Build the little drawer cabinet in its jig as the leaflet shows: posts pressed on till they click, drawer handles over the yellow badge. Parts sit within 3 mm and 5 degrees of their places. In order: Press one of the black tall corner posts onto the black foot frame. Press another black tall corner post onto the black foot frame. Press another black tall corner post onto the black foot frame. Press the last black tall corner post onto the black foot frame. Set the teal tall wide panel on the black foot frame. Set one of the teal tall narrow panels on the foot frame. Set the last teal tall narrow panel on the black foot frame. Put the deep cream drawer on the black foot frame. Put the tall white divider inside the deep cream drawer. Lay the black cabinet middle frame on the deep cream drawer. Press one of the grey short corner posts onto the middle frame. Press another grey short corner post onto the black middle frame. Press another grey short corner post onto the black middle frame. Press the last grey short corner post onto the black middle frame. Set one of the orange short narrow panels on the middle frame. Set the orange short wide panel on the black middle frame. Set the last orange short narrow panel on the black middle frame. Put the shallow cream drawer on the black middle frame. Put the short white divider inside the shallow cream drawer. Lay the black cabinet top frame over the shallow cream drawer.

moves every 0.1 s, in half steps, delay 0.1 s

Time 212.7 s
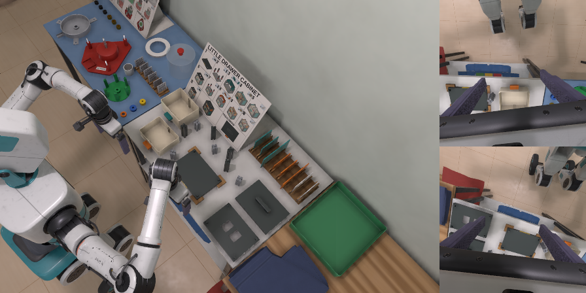C564 R473789335500600500422500563128e459741264 L412797395500600500422500563128e352750434

hold
R500494500 L500494500
R500482500e500482500 L500480500e500482500
R500464500e500464500 L500464500e500464500
R500454500e500456500 L500454500e500456500
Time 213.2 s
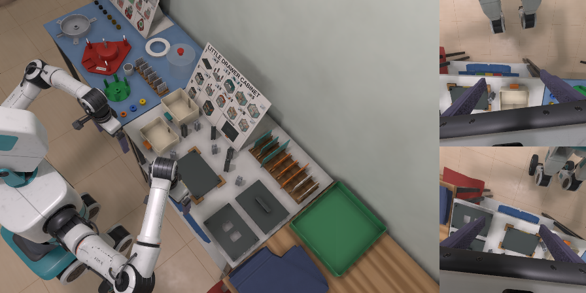C564 R473786335500600500422500563128e459739264 L412793395500600500422500563128e352749434

R500450500e498454500 L500452500e500454498
R500454500e498456500 L500454500e500456498
R500462500e500460500 L500462500e500460500
R500474500e504466498 L500474500e500466504
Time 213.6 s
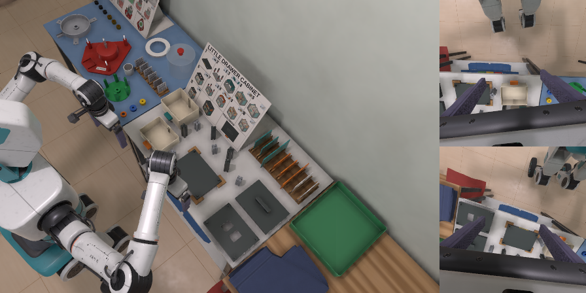C564 R473776335500600500422500563128e459729264 L412783395500600500422500563128e352738433

L500490500
hold
R500500500
hold
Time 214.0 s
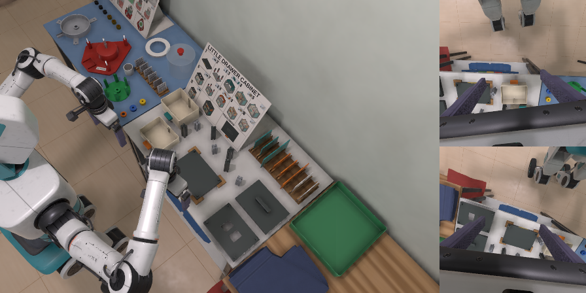C564 R473774335500600500422500563128e459725264 L412781395500600500422500563128e352734434

hold
hold
R502500498
R506498495500502500500
R509498493502506500500
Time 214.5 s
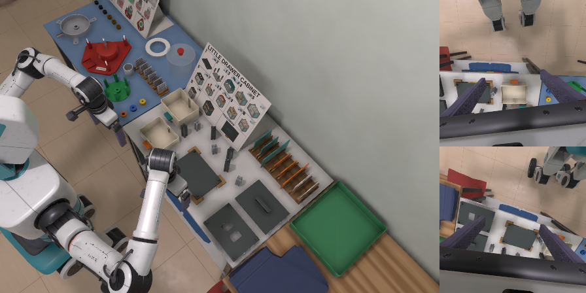C564 R473773335500600500422500563128e459725264 L412781395500600500422500563128e352734434

R515500489502510500500e495504488
R521500484504512500500e492504485
R524498480504514498500e492508481
R528500475504516500500e492512481
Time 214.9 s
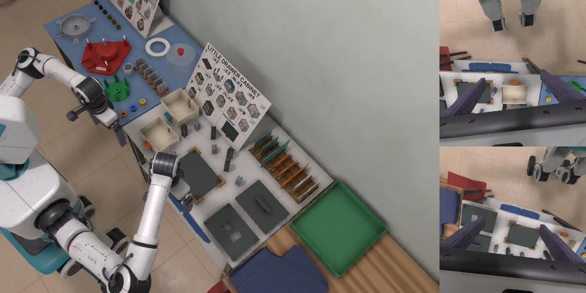C564 R477773333500600502427499568128e458726261 L412781395500600500422500563128e352734434

R530502473504516500500e492516479
R531502471506518499500e492518477
R533504467506522501500e492520475
R535510464506522501500e494524475
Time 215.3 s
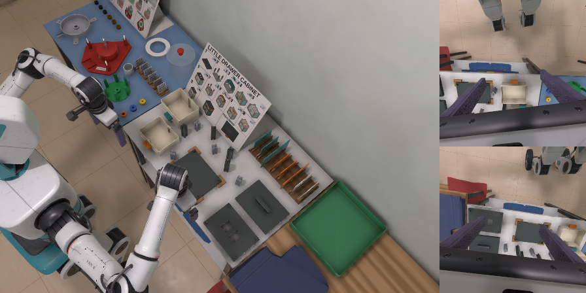C564 R483773327501600506436496577128e457730256 L412781395500600500422500563128e352734434

R537514464506522501500e494526476 L500500500
R535516464506522503500e496532478
R533522465504522504500e496532480
R533526467505522506500
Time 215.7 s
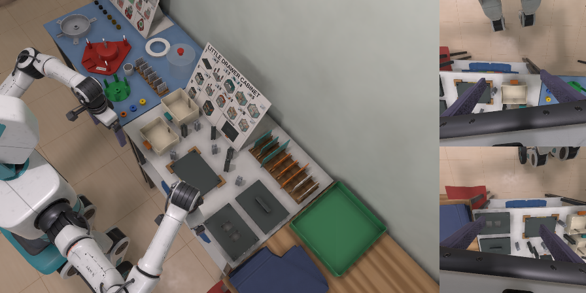C564 R492777318500599513452489587128e455738250 L412781395500600500422500563128e352734434

R531530469505522506500e501536486
R530534473505520506500e503538490
R528536479503518508500e505542493
R525538484503518508500e510542499
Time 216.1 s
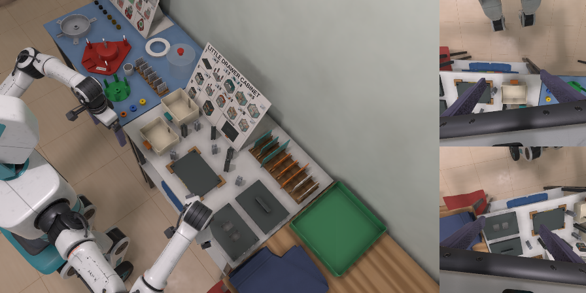C564 R498783312498599517466484593128e455745247 L412781395500600500422500563128e352734434

R525538490501516506500e513536505
R524536496501514506500e515534509
R520538500499512506500e517532512
R520534504498510504500e519528514
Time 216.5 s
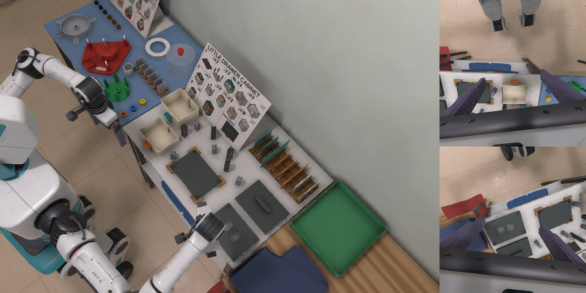C564 R503791310494598519479480596128e458753248 L412781395500600500422500563128e352734434

R521532506496508504500e518522516
R521526508494508503500e520516520
R521522510494508503500
R521518512494506501500
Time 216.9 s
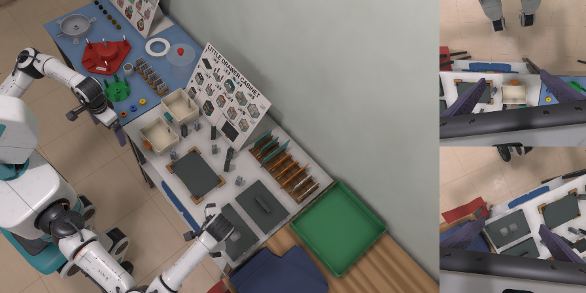C564 R509799311492598517487482598128e463759253 L412781395500600500422500563128e352734434

R519514510492506499500
R519510508492506497500e514502521
R521504508492506497500e512492519 Le500496500
R521502506492504497500e512490519 Le500498500
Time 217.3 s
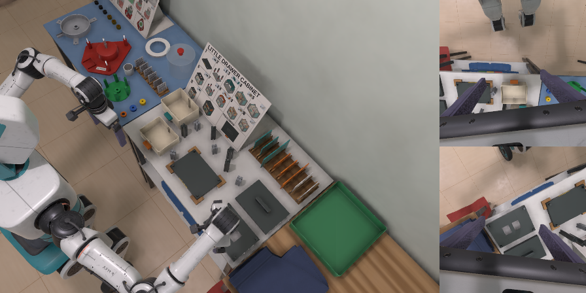C564 R513801313493599511492488599128e466759258 L412780395500600500422500563128e352734434

R520498504491504495500e512490519 Le500500498
R518496502491506495500e510492517
R516494500493506495500e506490516
R516494498494504497500e505490514
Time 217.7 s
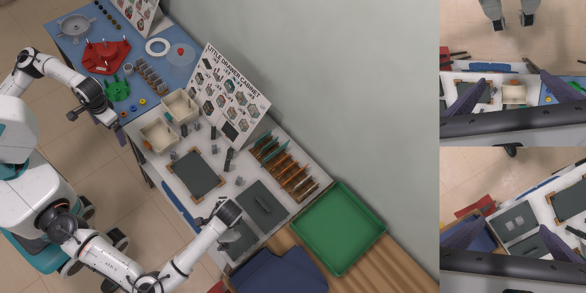C564 R517801314496600506495494600128e468758261 L412781395500600500422500563128e352734434

R514492499494502497500e503492510
R512494497496502496500e503492508
R510494499496502496500e500492504
R506496499498502496500
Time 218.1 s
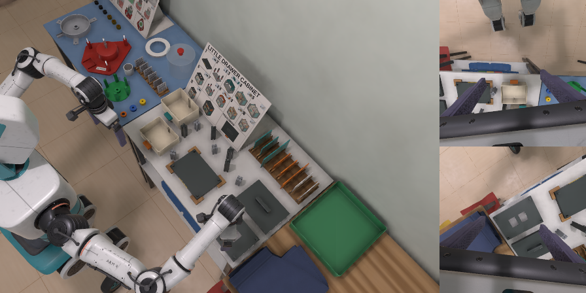C564 R520800314498600502497498600128e469756264 L412781395500600500422500563128e352734434

R504498500498502498500
hold
hold
hold
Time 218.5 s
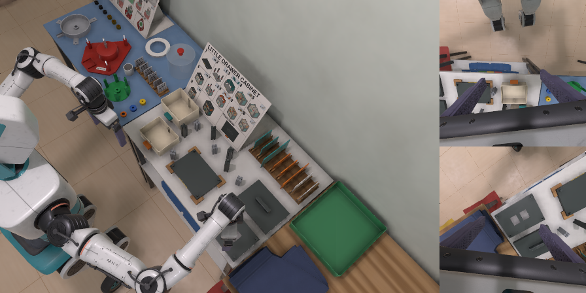C564 R521799314500600500498500600128e470755264 L412781395500600500422500563128e352734434

B500500497
B500500491
B500500482
B500500473
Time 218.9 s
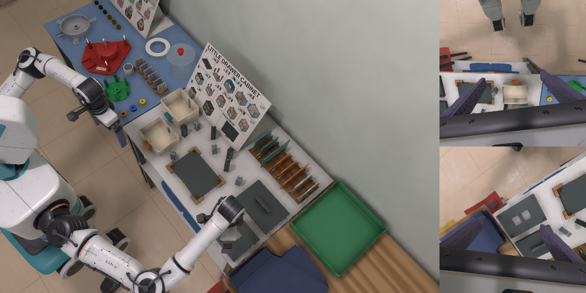C564 R520799309500600500501500600128e468755261 L414781393500600500424500565128e355734434

R500500496 B500500465
B500500458
L502500498 B500500451
B500500444
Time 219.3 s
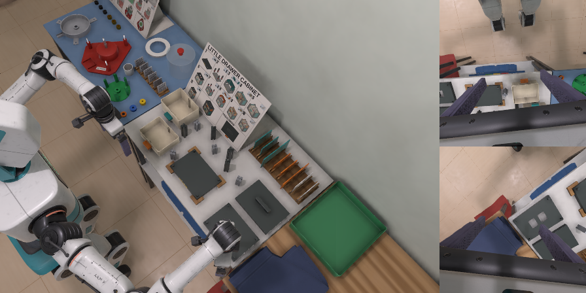C564 R517799290500600500512500599128e461755250 L421781385500600500431500573128e364734433

R500500498 B500500438
B500500433
B500500429
B500500425
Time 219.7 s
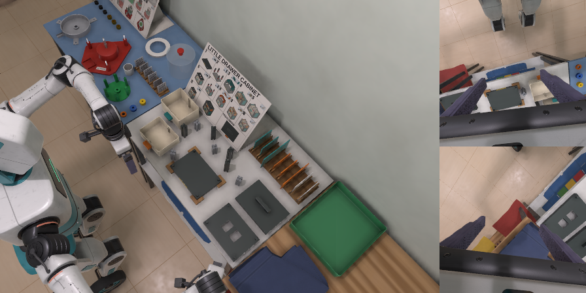C564 R506799257500600500531500595128e444755230 L431781369500600500447500585128e383734427

B500500422
B500500421
R498500498 B500500420
B500500420
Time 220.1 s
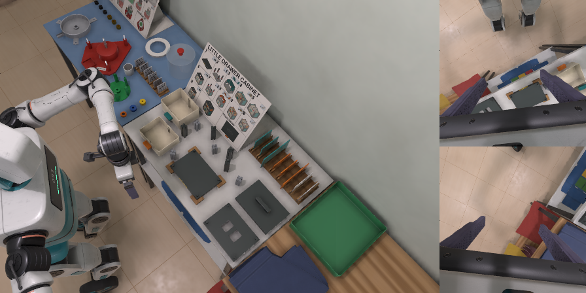C564 R484799221500600500553500585128e418755210 L438781348500600500469500595128e406734415

R500500500 B500500421
B500500423
B500500425
B500500429
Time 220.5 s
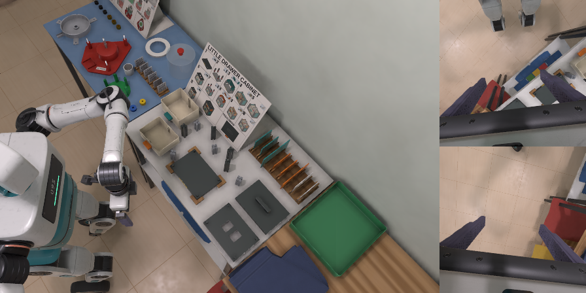C564 R450799187500600500574500567128e379755194 L440781322500600500496500600128e429734394

B500500434
B500500439
B500500445
B500500452
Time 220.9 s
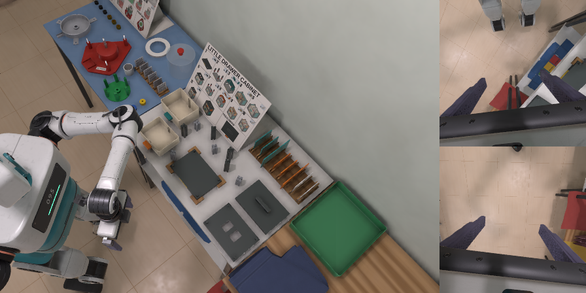C564 R421799170500600500585500552128e352755190 L437781305500600500515500599128e440734377

R502500502 B500500459
L500500502 B500500467
B500500475
B500500483
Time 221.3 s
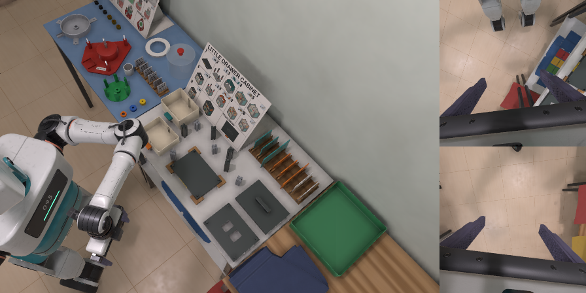C564 R405799164500600500590500543128e340755190 L434781296500600500524500597128e444734368

R504500502 B500500491
B504500498
L502500502 B513500501
B526500500
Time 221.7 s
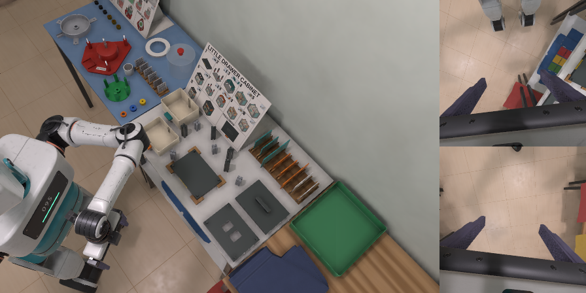C564 R404799162500600500591500541128e339755189 L435780294500600500527500596128e447734365

B538500500
R502502498 B548500500
B555500500
B560500500
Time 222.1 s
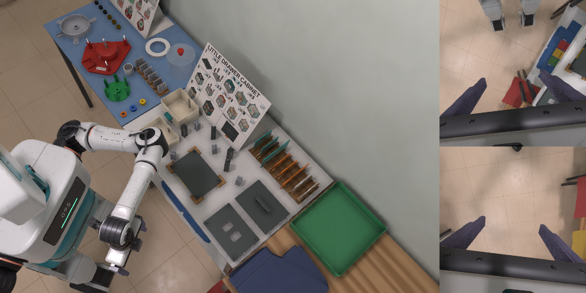C564 R420799157500600500591500541128e352755186 L451780289500600500527500596128e461734361

B562500500
B561500500
B557500500
B551500500
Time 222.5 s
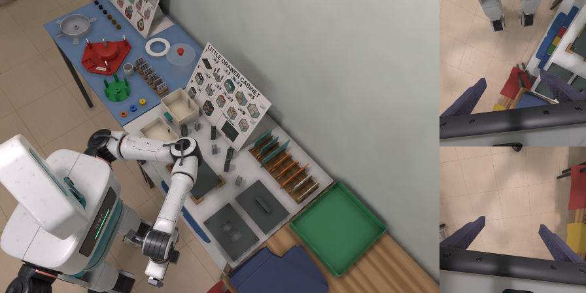C564 R447799150500600500591500541128e378755178 L478781282500600500527500596128e487734354

B542500500
B531500500
B518500501
hold
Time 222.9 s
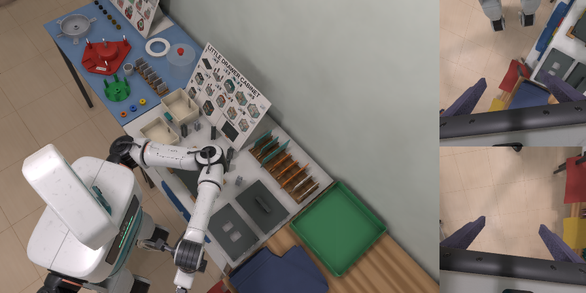C564 R464799145500600500591500541128e397755173 L495781277499600500527500596128e505734349

B500500505
B499500513
B500500522
R504500502 B501500530
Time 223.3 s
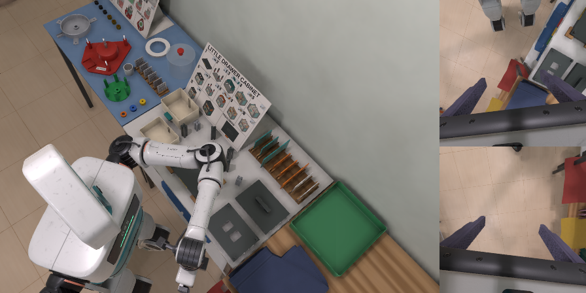C564 R468799147500600500590500544128e400755173 L495780279500600500524500597128e506734350

B501500538
R502500500 L500500502 B501500545
R502500500 B500500552
R502500502 B500500558
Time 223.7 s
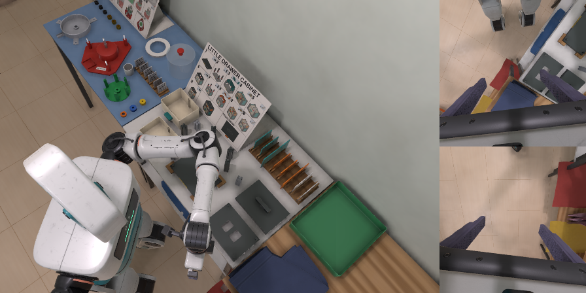C564 R489799156500600500584500555128e417755173 L499781291500600500512500599128e501734361

B500500564
B500500569
B500500573
B500500576
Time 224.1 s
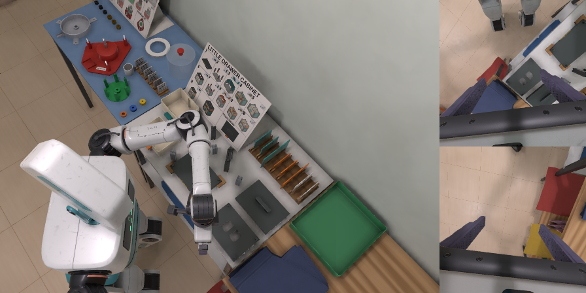C564 R519799176500600500571500571128e444755177 L501781310500600500491500600128e490734378

B500500579
R502498502 B500500580
B500500580
R500500500 B500500579
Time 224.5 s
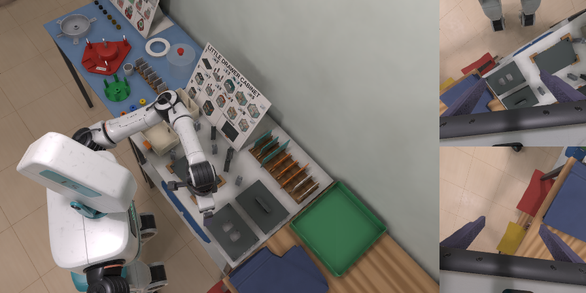C564 R549799207500600500551500586128e475755190 L499781333500600500467500594128e471734396

B500500578
B500500576
B500500573
B500500569
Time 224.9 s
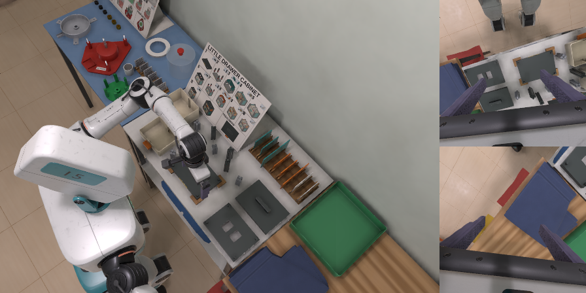C564 R570799243500600500530500596128e503755210 L491781354500600500446500584128e449734409

B500500564
B500500558
R500500498 B500500552
B500500545
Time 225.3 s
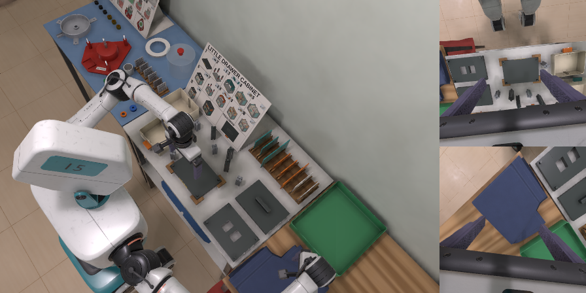C564 R580799275500600500511500599128e521755231 L482781369500600500431500572128e429734415

B500500537
R500500498 B500500529
B500500521
R500500498 B500500513
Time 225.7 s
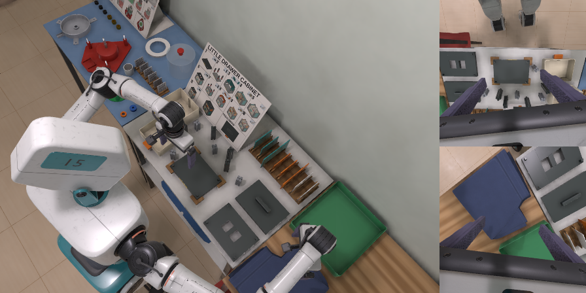C564 R582799294500600500500500600128e530755244 L475781376500600500423500564128e416734417

R500500496 L502500498
hold
hold
hold
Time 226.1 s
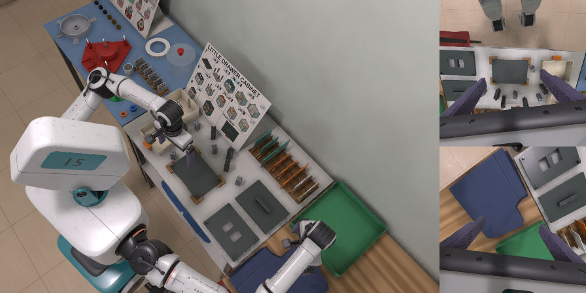C564 R583799296500600500499500600128e531755247 L474781377500600500422500563128e414734417

R498500502500500500460 L500500502500498500460
R489500507500500500460 L505504506500492500460e496490498
R473498515500500500460 L510510515498484502460e490482499
R450494527 L515516529496468502500e492492503
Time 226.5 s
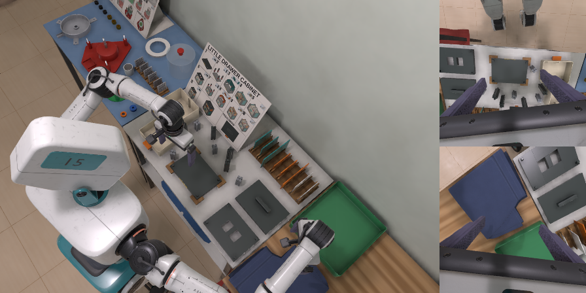C564 R581799297500600500498500600122e531755246 L475781378500600500420500559128e414733416

R429494539500500500460 L522522540494452503460
R410492551500500500460 L531532553492436503460
R397492558500500502462 L540538562492424501460
R395492558 L543542568492418499466
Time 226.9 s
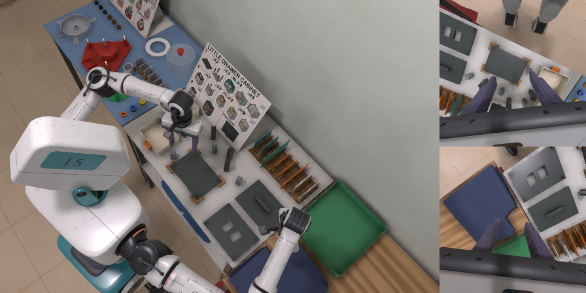C564 R564797306501600500499500600045e530756244 L481787388498600494402500522067e413734417

R399492556 L545542572492416499500
R414492546 L547542574492416497500
R431494537 L547542572491416495500
R452496527 L547542574493414493500
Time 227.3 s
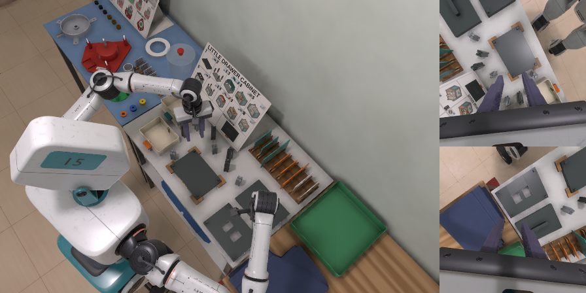C564 R542795318501600500499500600040e532754249 L492798406506599487413499451044e414741420

R469498517 L550542576495414492500
R485500508 L550542576495416490500
L549544574495418490500
L545544570497424490500
